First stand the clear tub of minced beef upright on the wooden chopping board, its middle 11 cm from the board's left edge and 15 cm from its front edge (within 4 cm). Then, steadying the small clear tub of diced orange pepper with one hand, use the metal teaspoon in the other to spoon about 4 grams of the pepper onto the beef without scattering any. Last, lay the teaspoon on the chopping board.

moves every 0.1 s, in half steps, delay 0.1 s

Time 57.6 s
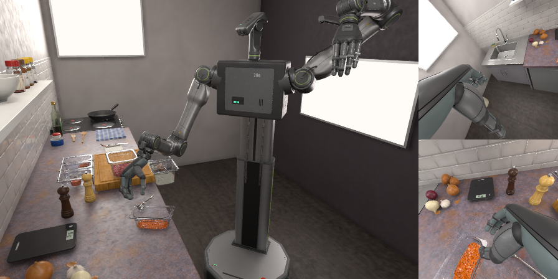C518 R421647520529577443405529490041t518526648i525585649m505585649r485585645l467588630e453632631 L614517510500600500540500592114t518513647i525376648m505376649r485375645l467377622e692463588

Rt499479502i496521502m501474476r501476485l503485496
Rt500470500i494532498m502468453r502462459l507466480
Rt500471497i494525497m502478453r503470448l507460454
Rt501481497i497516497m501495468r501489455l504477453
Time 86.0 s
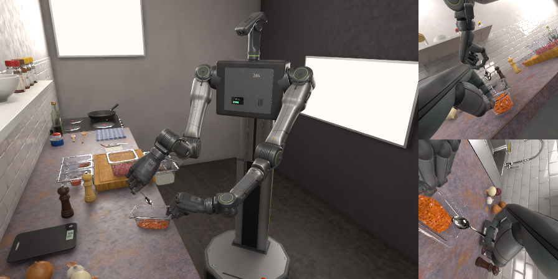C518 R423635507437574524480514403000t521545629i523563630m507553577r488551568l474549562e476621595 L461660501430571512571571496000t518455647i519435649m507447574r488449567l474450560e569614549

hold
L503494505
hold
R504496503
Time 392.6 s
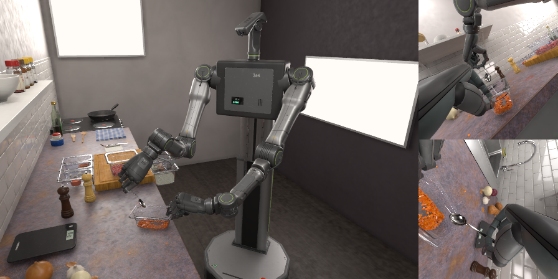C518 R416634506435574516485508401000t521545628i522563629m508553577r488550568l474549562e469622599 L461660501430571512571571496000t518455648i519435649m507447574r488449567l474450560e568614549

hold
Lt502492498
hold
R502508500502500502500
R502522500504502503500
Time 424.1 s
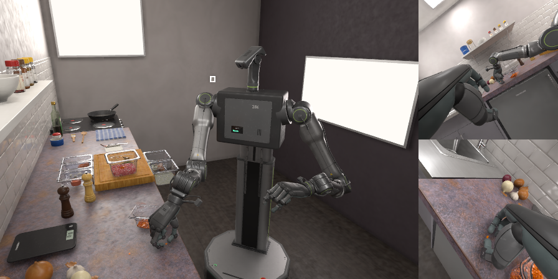C518 R458677475500600500429499430003t521541628i522571629m508552588r488548578l474547571e484646577 L565656511432571481566571526030t518477648i518411649m508448588r488452578l475453570e669670583

Rt500503500i500496501
Ri500496501
Rt500502500i500496501
R501506506t500503500i500496501
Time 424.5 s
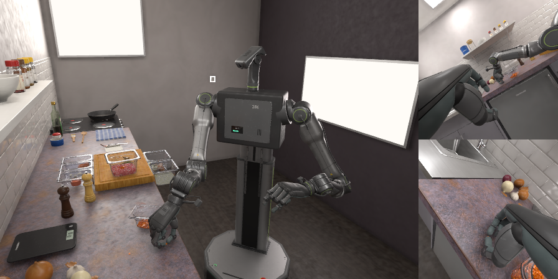C518 R458677475499600499429499430000t521544628i522565629m508552588r488548578l474547571e484646577 L564657511432571481566571526030t518477648i518411649m508448588r488452578l475453570e669670583

Rt500503500i500496501
Rt500504501
Rt500504500i500496500
Rt500504500
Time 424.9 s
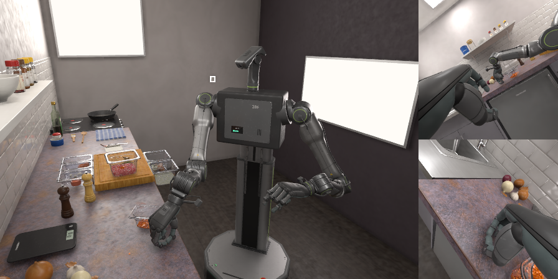C518 R458677475500600500429499430000t520548628i523562629m508552588r488548578l474547571e484647577 L565657511432571481566571526030t518477648i518411649m508448588r488452578l475453570e669670583

Rt500504500i500496500
Rt500504500
Rt500504500
Rt500505499
Rt501501499i500499500
Rt501502498i501498499m500500499r500500499l501500499
Rt501503498m500500497r500501497l501500497
R500492502i500497499m500500496r500500496
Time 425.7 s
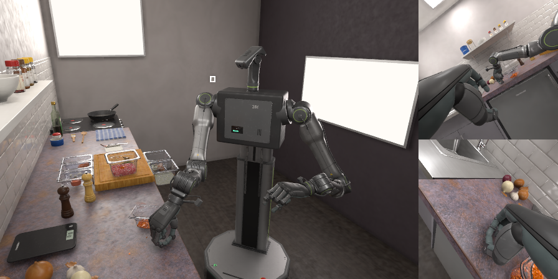C518 R458677475500600500429499430000t520548628i523561629m508552587r488548577l475547570e484647577 L564657511432571481566571526030t518477648i518411649m508448588r488452578l475453570e669670583

R500482500m500500496l500500497
R495464495498504498500t501503499i500498499m500500498l500500499
R484442487496510497500t501499499i500502499m500500502r500500501l500500501
R472432484493520495500i500503500m499499504r500500503l500500502
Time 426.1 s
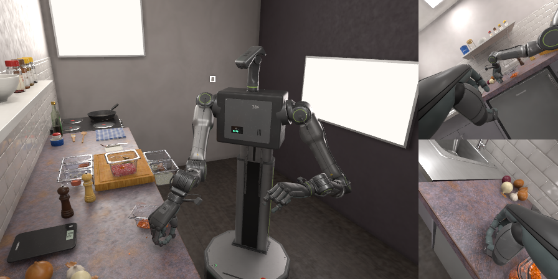C518 R458673474500600499428500431000t520548628i523562630m508552584r488548575l475547567e483645576 L564657511432571481566571526030t518477648i518411649m508448588r488452578l475453570e670670583

R459434479491530495500t500495500i499507500l500500502
R449446478487540492500t500498500i499503500m500500503r500500502l500500502
R445454479487544492500t500495500i499505500r500500502
R444462481485544492500t500493500i499507500m500501501l501500501
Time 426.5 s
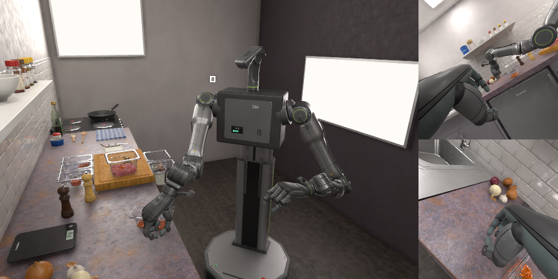C518 R451664470504600493416499446000t521544628i522568630m508551588r488548578l474547570e478637571 L564657511432571481566571526030t518477648i518411649m508448588r488452578l475453570e670670583

R446468484485544494500t500490500i499509500
R450476486484544496500t500489501i499510500
R451486490484546498500t499489501i498510500
R455494493482544497500t499490500i499511500
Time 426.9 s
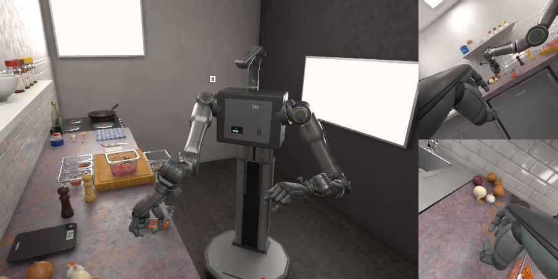C518 R443660466504599484405499469017t520531629i520580630m507552588r488548579l475547571e475630567 L564657511432571481566571526030t518477648i518411649m508448588r488452578l475453570e670670583

R456500495482544497500t499491501i499509500
R456502497482544499500t499495500
R456504497482544499500
R458506498482544499500
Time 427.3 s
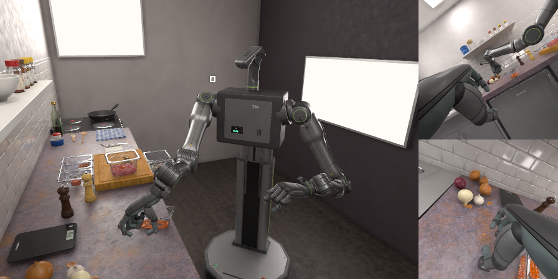C518 R435660465500596473400499494030t519523629i519589630m507552588r488548579l475547571e473627566 L564657511432571481566571526030t518477648i518411649m508448588r488452578l475453570e670670583

R458506498482544499500
R462504498484540500500
R467504501488534500500
R478500501490524500500
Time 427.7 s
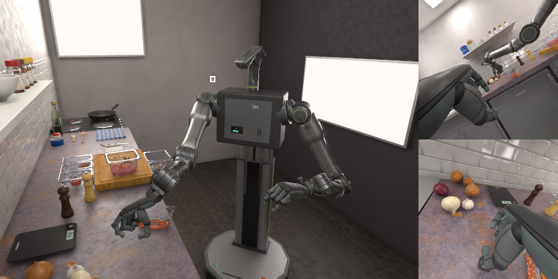C518 R429661463494594465401500517030t519523629i519589630m507552588r488548579l475547571e472621563 L564657511432571481566571526030t518477648i518411649m508448588r488452578l475453570e670670583

R488500502494514499500
hold
hold
hold
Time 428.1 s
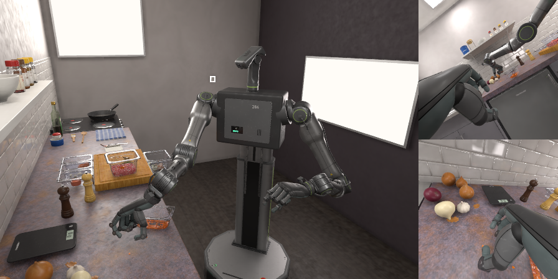C518 R427662463492593463403501523030t519523629i519589630m507552588r488548579l475547571e472619562 L564657511432571481566571526030t518477648i518411649m508448588r488452578l475453570e670670583

R499498506
Rt501498504i499503506
Rt501489514i498514516
Rt501476518i498527517
Rt500470513i500528510
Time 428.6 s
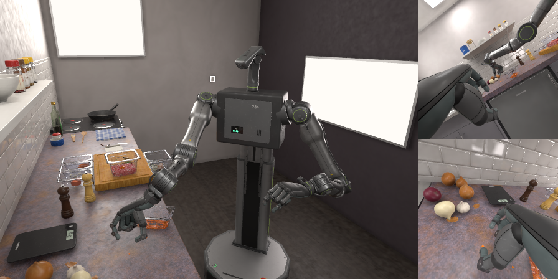C518 R427662463492593463403501523051t520511643i517606646m507552588r488548579l475547571e472620562 L564657511432571481566571526030t518477648i518411649m508448588r488452578l475453570e670670583

Rt500477504
Rt498489499i501506499
Rt498496499
Ri500501500
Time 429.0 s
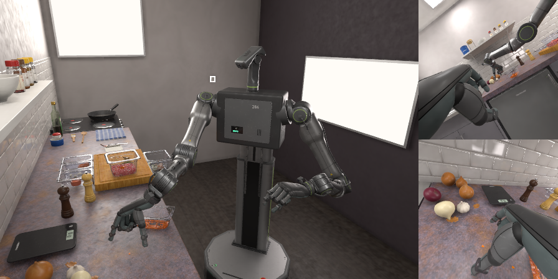C518 R427662463492593463403501523082t518488647i518623648m507552588r488548579l475547571e472620562 L564657511432571481566571526030t518477648i518411649m508448588r488452578l475453570e670670583

hold
hold
hold
R502502502t500503501i500497501
R504506503t500506501i500494501
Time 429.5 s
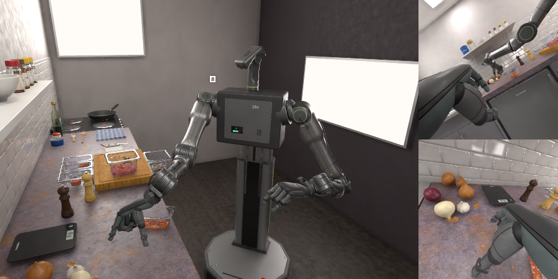C518 R427662463492593463403501523083t518487647i518624648m507552588r488548579l475547571e472620562 L564657511432571481566571526030t518477648i518411649m508448588r488452578l475453570e670670583

R504512503t500509501i500491501
R501514504t500510500i500491500
R499516504t500510500i500491500
R499516504500502500500t500510500i500490500
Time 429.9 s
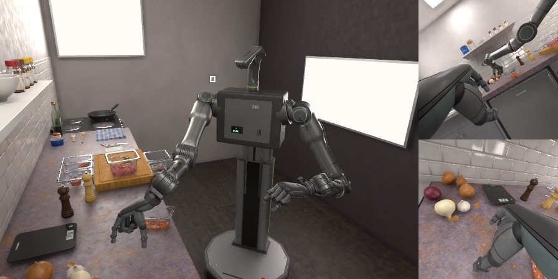C518 R428664463492593463403501523066t518499648i518612649m507552588r488548579l475547571e473620562 L564657511432571481566571526030t518477648i518411649m508448588r488452578l475453570e670670583

R499514504t500510500i500490500
R499514504t500511500i500490500
R499512506t500511500i500490500
R499512506t500510500i500489500
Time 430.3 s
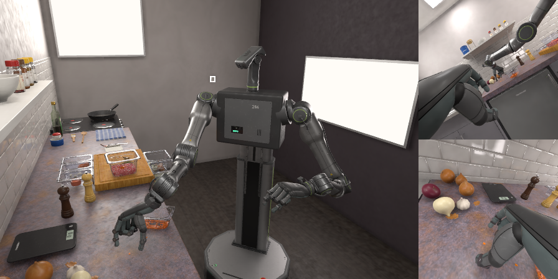C518 R428667463492593464403501524046t518512648i518599649m507552588r488548579l475547571e473619562 L564657511432571481566571526030t518477648i518411649m508448588r488452578l475453570e670670583

R499510506t500510500i500489500
R499508506t500509500i500489500
R499506504t500510500i500489500
R499506504t500510500i500489500
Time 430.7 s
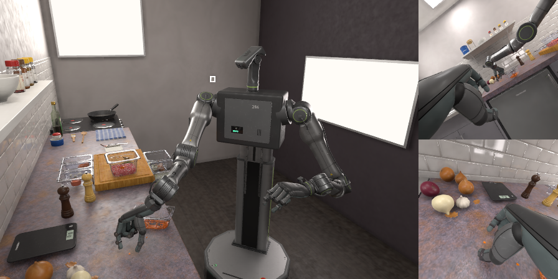C518 R427669463492593464403501524025t518525648i518584649m507552588r488548579l475547571e473619562 L564657511432571481566571526030t518477648i518411649m508448588r488452578l475453570e670670583

R499506504t500510500i500489500
R499506506t500510500i500495500
R499506506t500504500i500496500
R499508506t500504500
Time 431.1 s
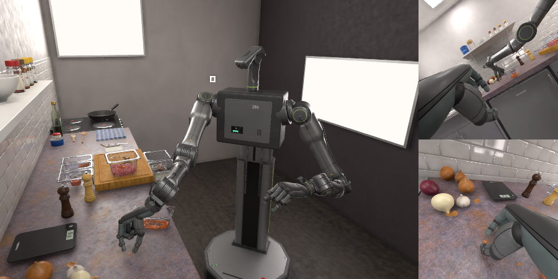C518 R427670463492593464403501524009t518536648i518575649m507552588r488548579l475547571e473619562 L564657511432571481566571526030t518477648i518411649m508448588r488452578l475453570e670670583

R499506504t500504498i501493498m500500499r500500499
R501504504t500501500i500499500m499500500r500501500
Rt500501500m500500501
Rm500500501
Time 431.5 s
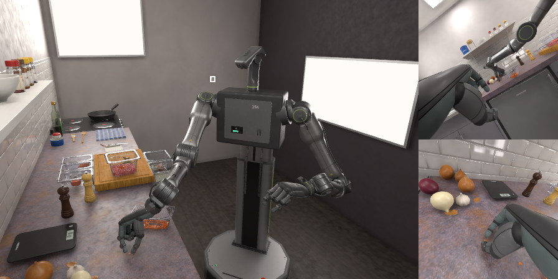C518 R428671462492593464403501524005t518539648i519572649m507552588r488548579l475547571e474619562 L564657511432571481566571526030t518477648i518411649m508448588r488452578l475453570e670670583

R499498506
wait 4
R499496508
hold
hold
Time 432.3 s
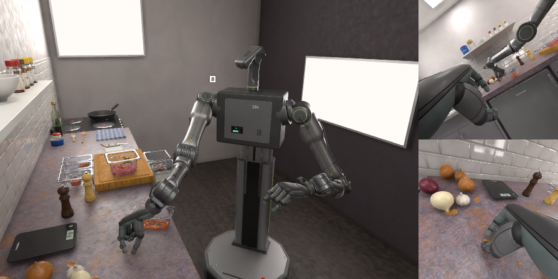C518 R428671463492593464403501524005t518539648i519572649m507552589r488548579l475547571e474620562 L564657511432571481566571526030t518477648i518411649m508448588r488452578l475453570e670670583

hold
hold
R499500504
R500504502
R500504502
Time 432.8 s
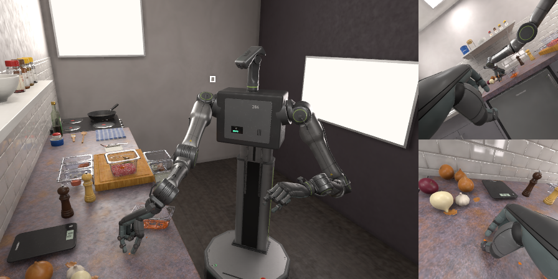C518 R427672463492593464403500524005t518539648i519572649m507552589r488548579l475547571e474619562 L564657511432571481566571526030t518477648i518411649m508448588r488452578l475453570e670670583

hold
Rt500499500
R499504506
Rt500501500i500498500
Rt500502500i500497499m500500499r500500499
Rm500500497r500500497l500500498
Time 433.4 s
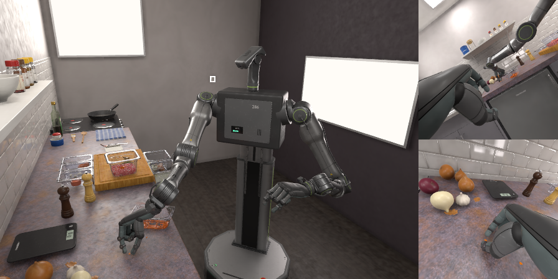C518 R427672463491593463403500524004t518540648i519572650m507552589r488548579l475547571e474619561 L564657511432571481566571526030t518477648i518411649m508448588r488452578l475453570e670670583

Ri500498499m500500496
Rt500502500i500499500r500500497l500500498
R499498504m500500498
Rl500500499
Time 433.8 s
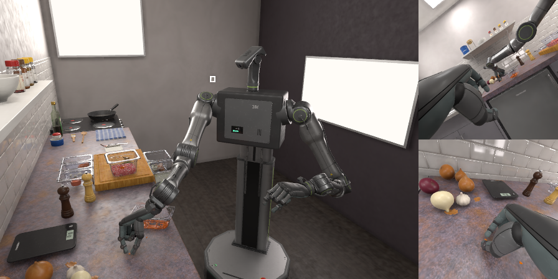C518 R428672462492593463403501524001t518541648i519569648m507552585r489548575l475547568e474619561 L565657511432571481566571526030t518477648i518411649m508448588r488452578l475453570e670670583

Ri500499500m500500499
Rt500501499
R499498506
Rt500501500
R499492506i500501500
R499484506t499499501i499502501m500500502r500500502l501500501
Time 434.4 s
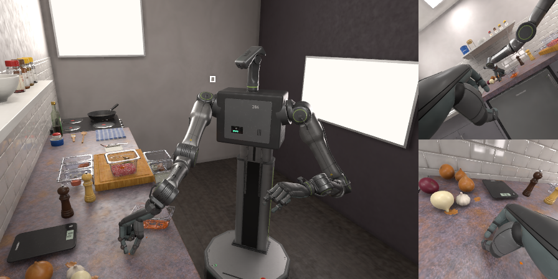C518 R427672462492593464403501524000t519543647i519567649m507552584r489548575l474547568e474619561 L564657511432571481566571526030t518477648i518411649m508448588r488452578l475453570e670670583

R497474504504490499500t499494501i499507501m500500503l500500502
R496466501510474500500t499490500i499510500r500500503l500500502
R496470499512472500500t500488500i499512500m500500502l500500502
R498480502t500491500m500500502
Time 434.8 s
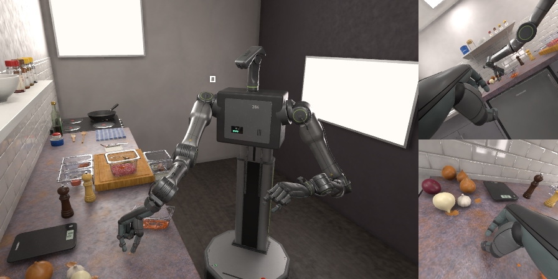C518 R427668462495594467401500514013t518534648i518578649m508552587r489548578l474547570e472620562 L564657511432571481566571526030t518477648i518411649m508448588r488452578l475453570e670670583

hold
hold
hold
hold
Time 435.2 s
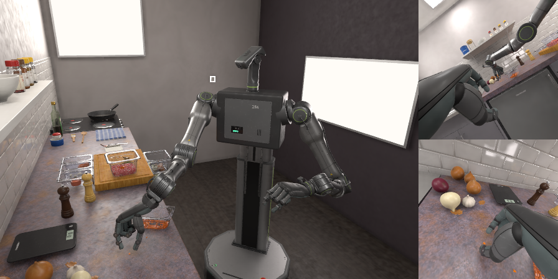C518 R427667462496595468401500511020t518529648i518582649m508552589r489548578l475547571e471619562 L565657511432571481566571526030t518477648i518411649m508448588r488452578l475453570e670670583

Ri500501500
Rt500493501i499509501
Rt500480502i499522502
Rt500468501i500534500
Rt501467498i501531497
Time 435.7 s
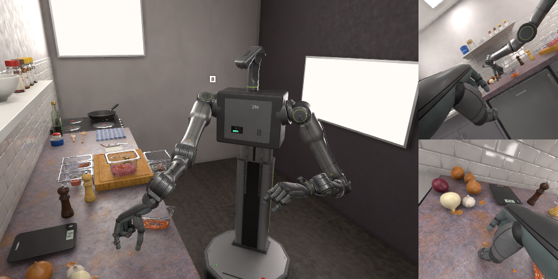C518 R427667462496595468401500511052t517509651i517606652m508552589r489548578l475547571e471619562 L564657511432571481566571526030t518477648i518411649m508448588r488452578l475453570e670670583

Rt500478496
Rt500490497
hold
Rt500499500
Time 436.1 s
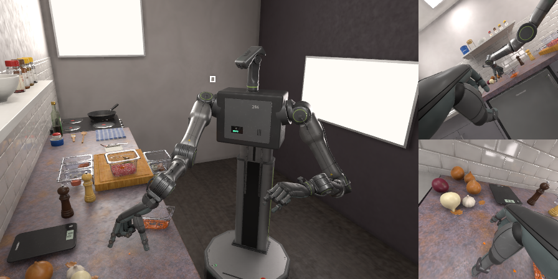C518 R427667462496595468401500511082t518488647i518624648m508552589r489548578l475547571e471619562 L564657511432571481566571526030t518477648i518411649m508448588r488452578l475453570e670670583

R499498504500498500500t500506501i500498501
R500498502500496498500t500510501i500494501
R500498502502496498500t500512501i500491501
Rt500511500i500491500
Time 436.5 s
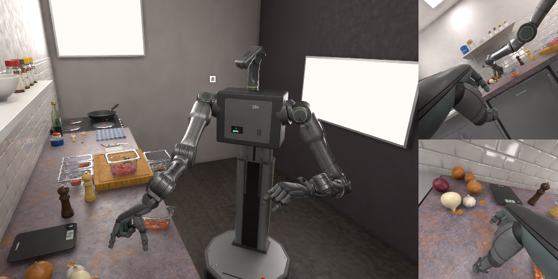C518 R427667462497595469400500510069t518497648i518617649m508552589r489548578l475547571e471619562 L564657511432571481566571526030t518477648i518411649m508448588r488452578l475453570e670670583

R499498504t500511500i500491500
R499500504t500510500i500490500
R499502504t500509496i500490500
R499504504t500510489i500490494
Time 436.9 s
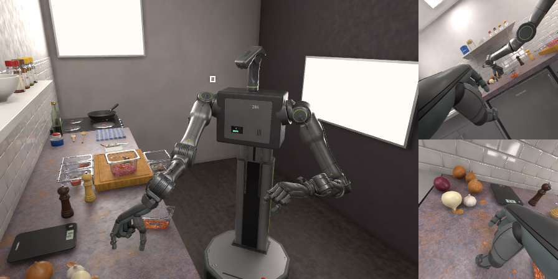C518 R427667462497595469400500509050t518511647i518604649m508552589r489548578l475547571e471618562 L564657511432571481566571526030t518477648i518411649m508448588r488452578l475453570e670670583

R499504506t501510484i500490488
R499506506i501490484
R499506506t501506491i501491487
R499508504t501507495i501491492
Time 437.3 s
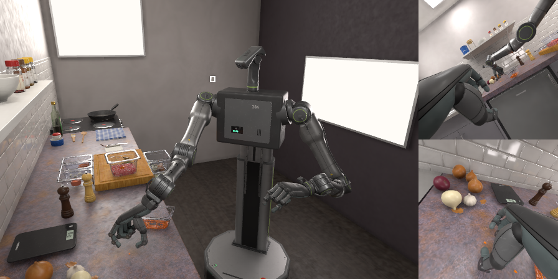C518 R427669462497595469400500509031t519522631i519589632m508552589r489548578l475547571e471618562 L564657511432571481566571526030t518477648i518411649m508448588r488452578l475453570e670670583

R499508504t501510497i501491497
R501510504t501509499i501490500
R501512506i501490501
R501514506t501504500i501495500
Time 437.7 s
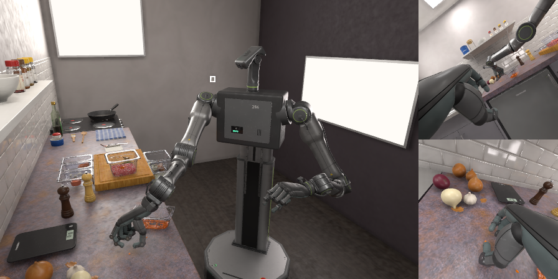C518 R427671462497595470400500509014t520532628i521577630m508552589r489548578l475547571e472618562 L564657511432571481566571526030t518477648i518411649m508448588r488452578l475453570e670670583

R499514506t500505500i500496500
R499516504t499497500i500497499
R499514504t500502498i501492497m500500498r500500498l500500499
R501514504t500499500i500499500m500499500r500500501l501500500
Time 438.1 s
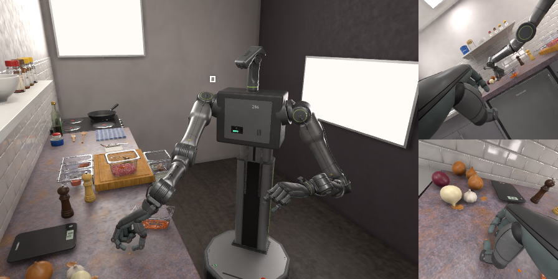C518 R427674462497595470400500509010t520534628i521571629m508552588r489548578l474547570e472618561 L564657511432571481566571526030t518477648i518411649m508448588r488452578l475453570e670670583

R501510506t501504500
R501508506t500501500i499502501m500500501l500500501
R499504506t501507497i501494497m500500498r500500498l500500499
Rt500501500i500501500m500501500r499500500l500500501
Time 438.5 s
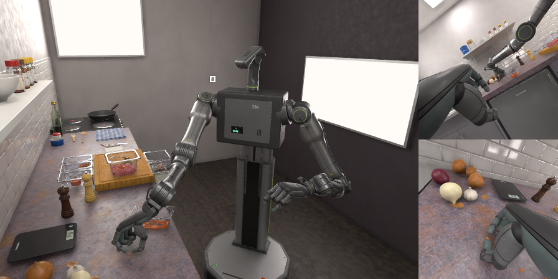C518 R427676462497595470400500509003t521539626i522569628m508551587r489548578l475547570e472618561 L564657511432571481566571526030t518477648i518411649m508448588r488452578l475453570e670670583

Rt500501501l500500501
Rr500500501l500500501
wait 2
R499500508
R501504508t500502500i500498500
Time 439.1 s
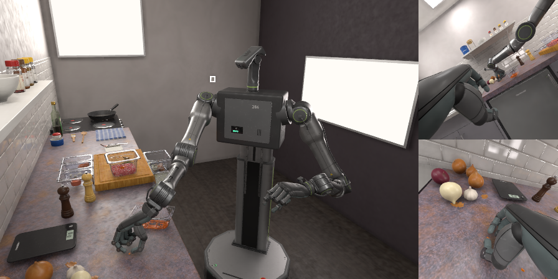C518 R427676462497595469400500509006t521539628i521573630m508552588r488548579l474547571e472617561 L564657511432571481566571526030t518477648i518411649m508448588r488452578l475453570e670670583

Rt500503499i500498499m500499499r500500499l500500499
Rt500501500i500499500m500499500r499500500
hold
R499498506t500500501i500499500l501500500
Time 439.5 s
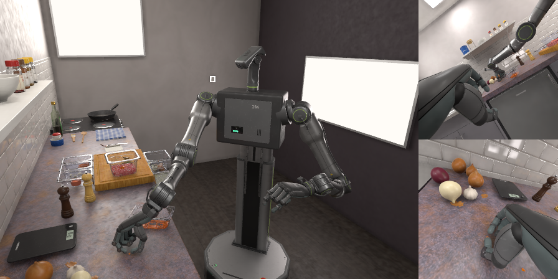C518 R427677462497595470400500509003t521541628i521571630m508551588r488548579l475547571e472618561 L564657511432571481566571526030t518477648i518411649m508448588r488452578l475453570e670670583

Rt500499500i500499500
Rt500501499i500499499m500500498r501500498l501500499
Rt500503500i500498500m500501500r501500500l500500501
Rt500501500i500499500m500500499r500500499l500500499
Rt500501500m500500499r500500498l500500499
Rt499502500i500498500m499500501r500500501l501500500
Rt500501500i500499500r500500501
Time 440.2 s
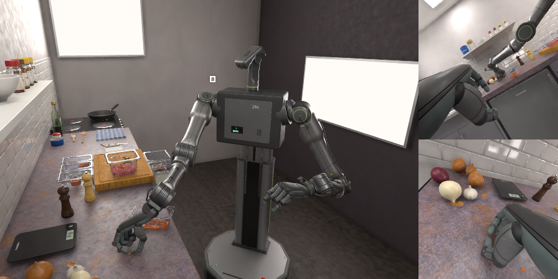C518 R427677462497595469400500509000t521543628i522569630m507551587r488548577l475547570e472618561 L564657511432571481566571526030t518477648i518411649m508448588r488452578l475453570e670670583

Ri500499500m500500499r500500499l500500499
Rt500502500i500498500m500500501r500500501l500500501
Rt500501499i500499499m500501500r500500499l500500499
Rt500501500i500499500m500500502r500500501l500500501
Ri500499500m500501500
Rm500500498r500500499l500500499
Rt500502500i500498500m500500501r500500501l501500500
Rt500504500i501495500
Rt500504500m500500502
Rt500504500i501495500
Rt500504500i500495499
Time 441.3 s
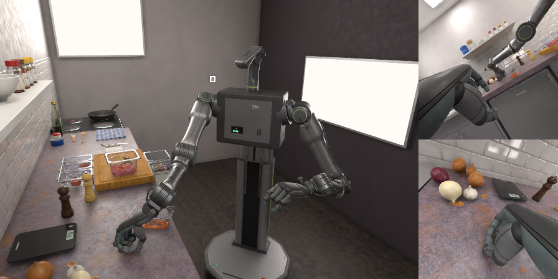C518 R427677462497595470400500509000t521548628i523564630m508551589r488548579l475547570e472618561 L564657511432571481566571526030t518477648i518411649m508448588r488452578l475453570e670670583

Rt500504500i500495499
Rt500505499i501495498
Rt500505499
Rt501502498i501497498m500500499r500500499
Rt501502498m500500497r500501498l500500499
Rm500500497r500500497l500500498
Rm500500497r500501497l500501498
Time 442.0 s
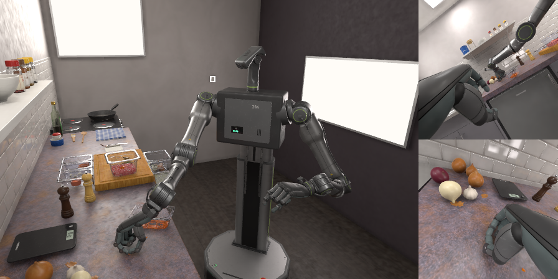C518 R427677462497595470400500509000t521549629i523562631m508552587r489548577l475547570e472618561 L564657511432571481566571526030t518477648i518411649m508448588r488452578l475453570e670670583

Rm500500498l500501498
hold
Rm500500499r500500499
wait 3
R501492506
R501486506
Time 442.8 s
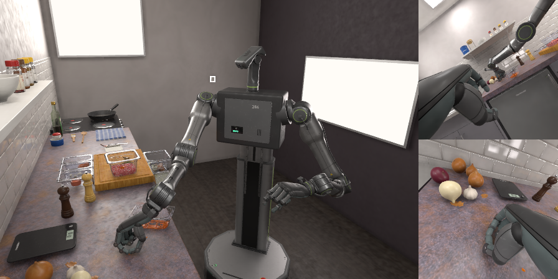C518 R427676462497595470400500509000t521549629i523562631m508552584r489548575l475548567e472618561 L564657511432571481566571526030t518477648i518411649m508448588r488452578l475453570e670670583

R501480506
R499474506i500497498
R499474506
R499474506
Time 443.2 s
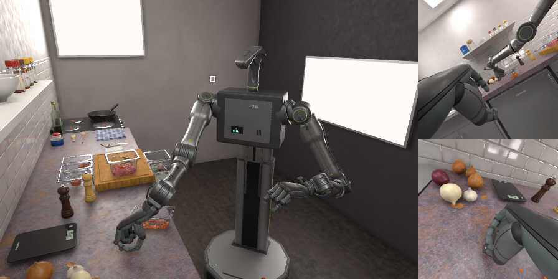C518 R427673462497595469400500509000t521549629i522562630m508552584r489548575l475548567e472619562 L564657511432571481566571526030t518477648i518411649m508448588r488452578l475453570e670670583

R499480506
hold
hold
hold
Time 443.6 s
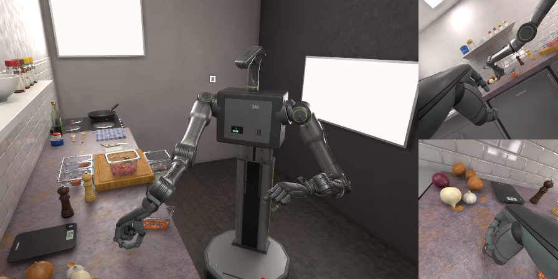C518 R427671462497595470400500509000t521549629i522562630m508552584r489548575l475548567e472619562 L564657511432571481566571526030t518477648i518411649m508448588r488452578l475453570e670670583

R499498504502492502500
R499498504504482503500t500500499i500500499m500500501r500500501
R497498504505470505500t500495499i499505499m500500503r500500502l500500502
R497496504507462505500t500492500i499509499l500499503
R497496504509456507500t500493500m500500503r499500503
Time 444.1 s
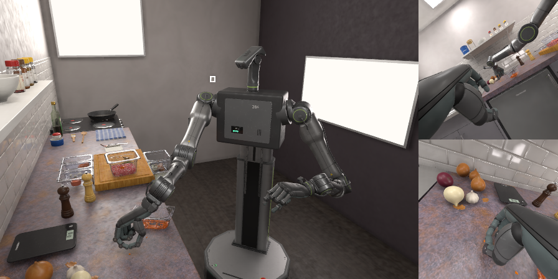C518 R427671462499596471400498499000t520546628i522565630m508552586r489548576l474547569e470623564 L564657511432571481566571526030t518477648i518411649m508448588r488452578l475453570e670670583

R498496502509454507500
R498496502509454509500
R498496500509454507500
R500496500509454507500
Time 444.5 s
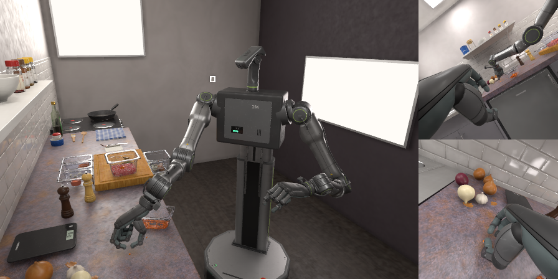C518 R427671462501597477404494473003t520541628i521571629m508552588r488548578l474547571e468628568 L564657511432571481566571526030t518477648i518411649m508448588r488452578l475453570e670670583

R500498502509454507500
R498496502507454507500
R498498502507454507500
R498498502507454507500
